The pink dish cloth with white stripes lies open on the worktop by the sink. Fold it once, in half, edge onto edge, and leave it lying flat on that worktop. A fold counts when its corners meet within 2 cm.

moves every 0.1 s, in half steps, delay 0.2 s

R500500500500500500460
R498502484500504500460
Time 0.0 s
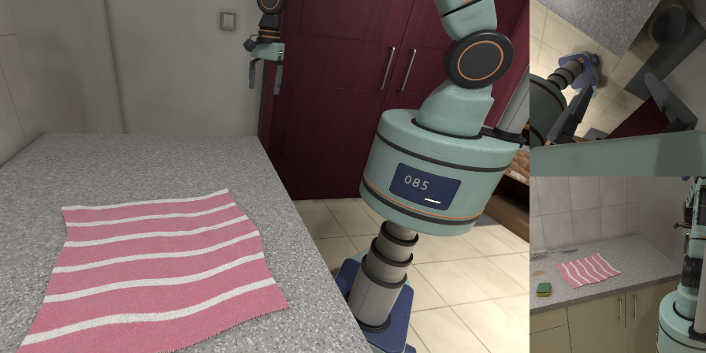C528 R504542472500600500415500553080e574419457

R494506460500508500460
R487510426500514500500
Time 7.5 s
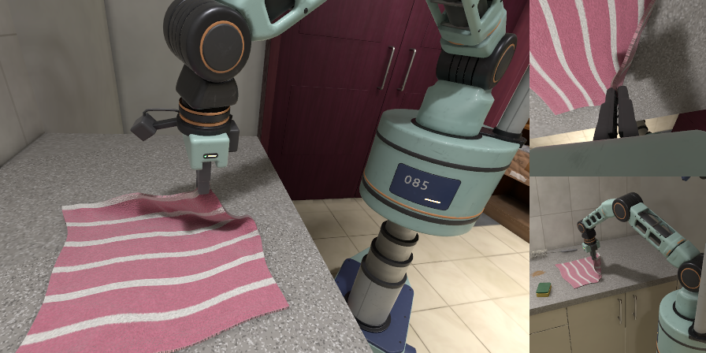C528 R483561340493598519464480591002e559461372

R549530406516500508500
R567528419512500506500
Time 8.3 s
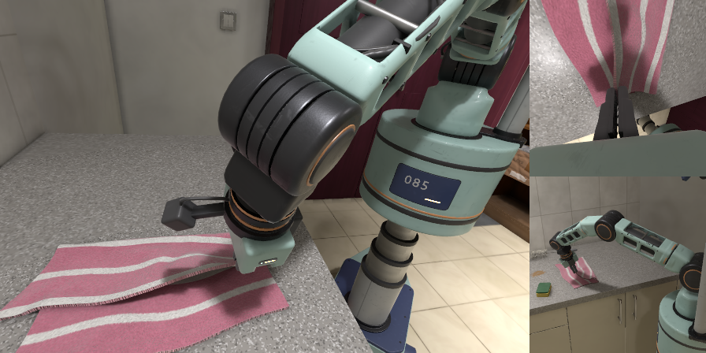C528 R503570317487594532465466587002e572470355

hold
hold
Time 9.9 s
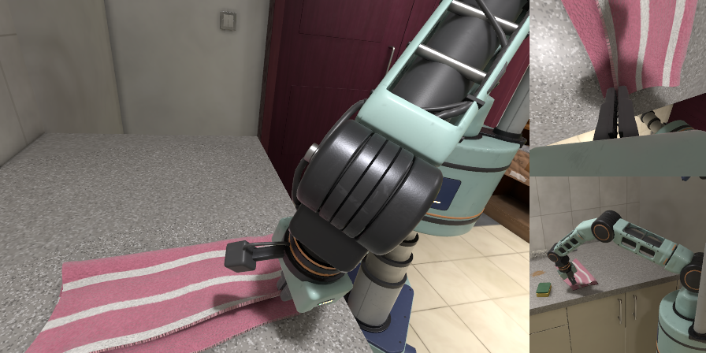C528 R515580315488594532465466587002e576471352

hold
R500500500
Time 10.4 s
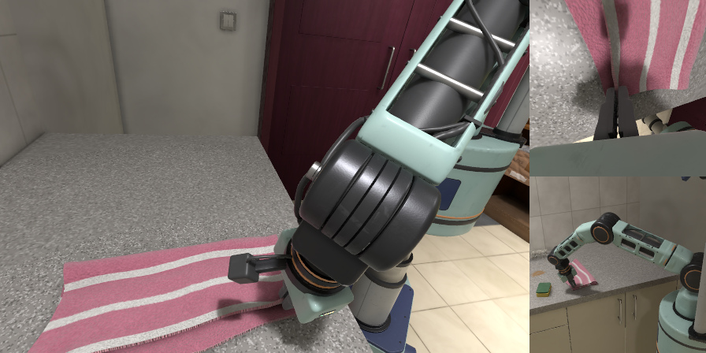C528 R515581314488594532465466587002e576471352

R500488500
R500480502
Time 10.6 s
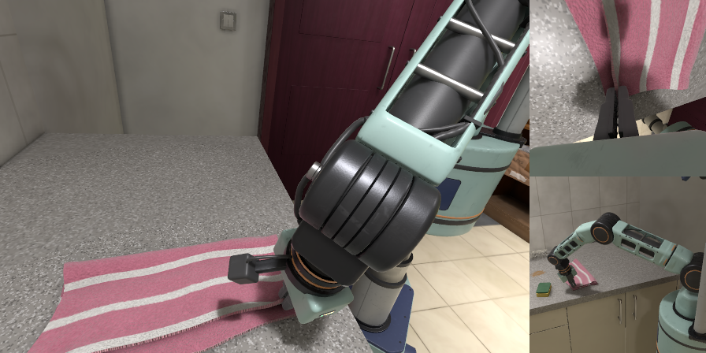C528 R515581314488594532465466587008e576471352

R500466500498500500500
R502454498492500498500
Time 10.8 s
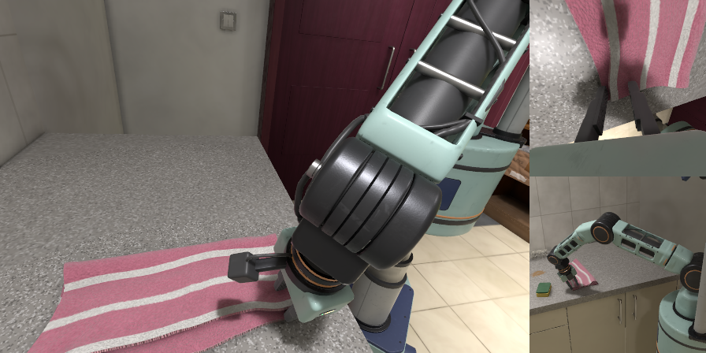C528 R515580314488594532465466587033e576470352

R504432496486500496500
R510412494480500492500
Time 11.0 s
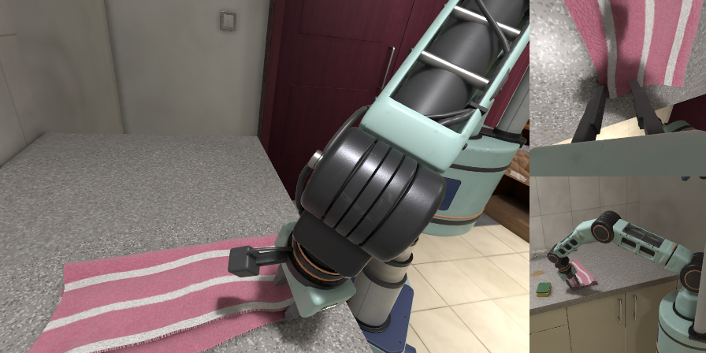C528 R515577314488594531465467588033e577468353

R514394490476500490500
R522380490472500488500
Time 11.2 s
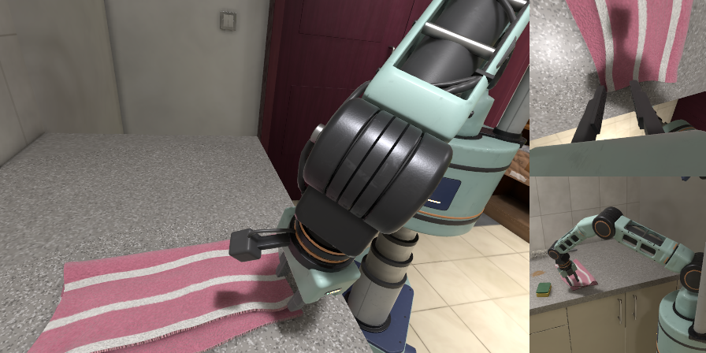C528 R516571314489596526465472589033e577462356

R526376490470500488500
R534378488470500486500
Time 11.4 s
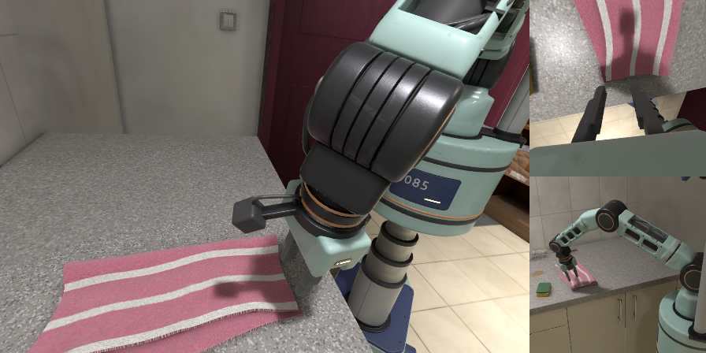C528 R517562313492598519464479591033e577454360

R540394488474500488500
R544416488478500490500
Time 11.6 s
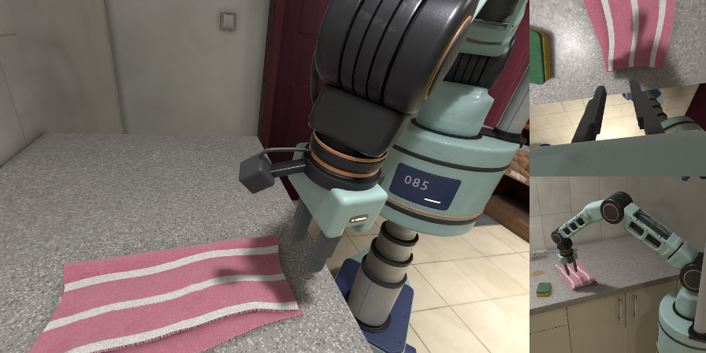C528 R520552312495599511463488592033e578445366

R540444492484500492500
R526468494
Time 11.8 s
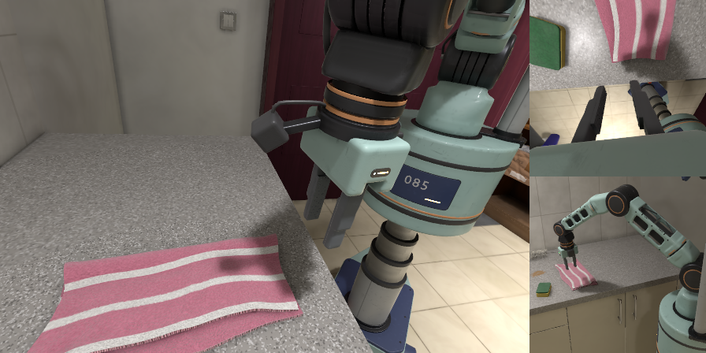C528 R523545311498600504463496593033e579439370

hold
hold
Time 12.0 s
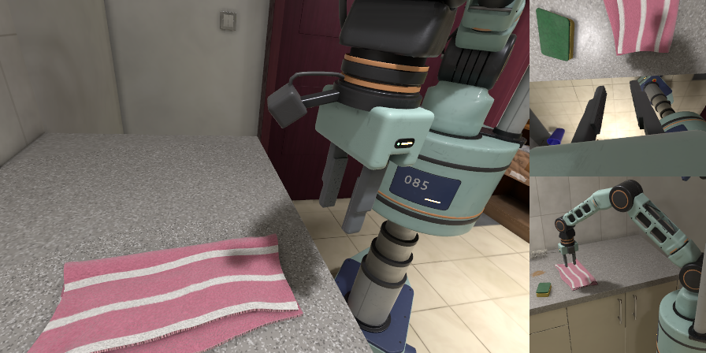C528 R526541310500600500463500593033e580436373

hold
hold
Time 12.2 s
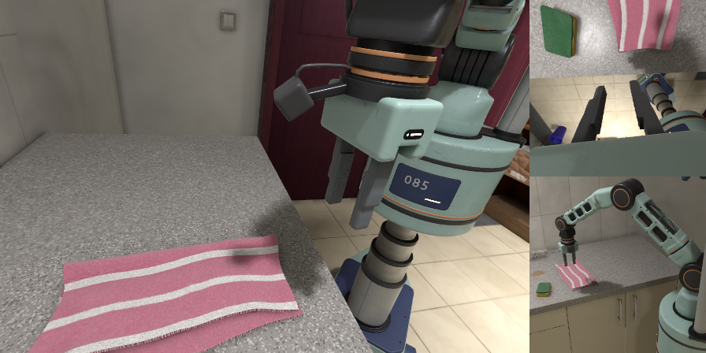C528 R526541310500600500463500593033e580436373

hold
hold
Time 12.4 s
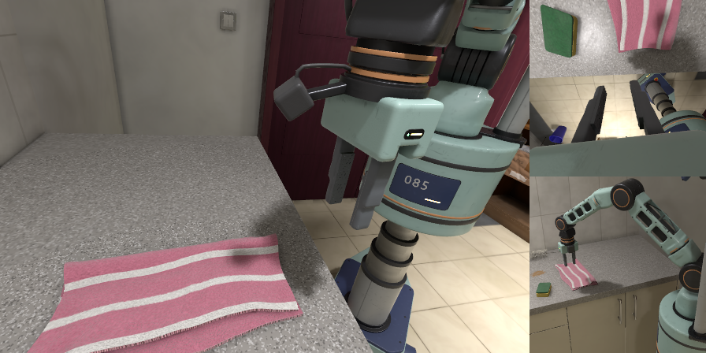C528 R526541310500600500463500593033e580436373

hold
hold
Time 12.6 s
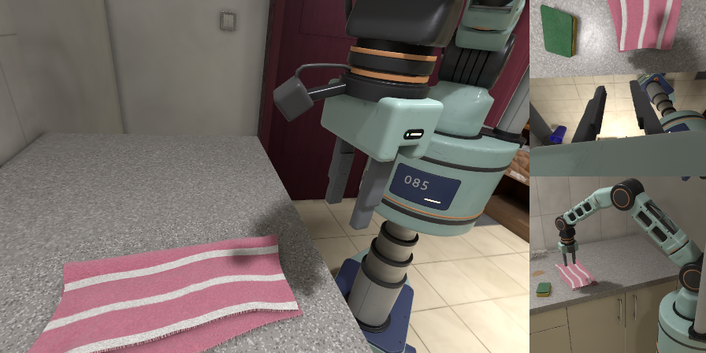C528 R526541310500600500463500593033e580436373

hold
hold
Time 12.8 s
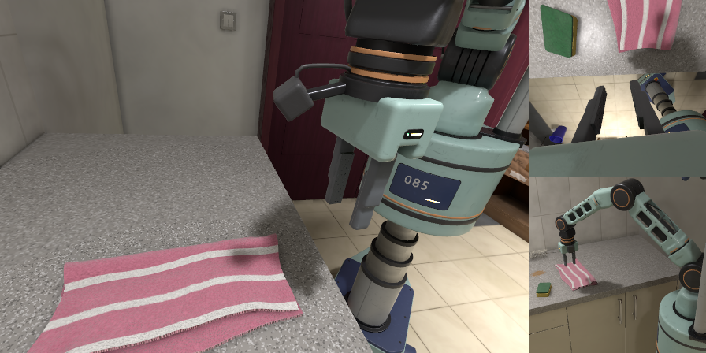C528 R526541310500600500463500593033e580436373

done
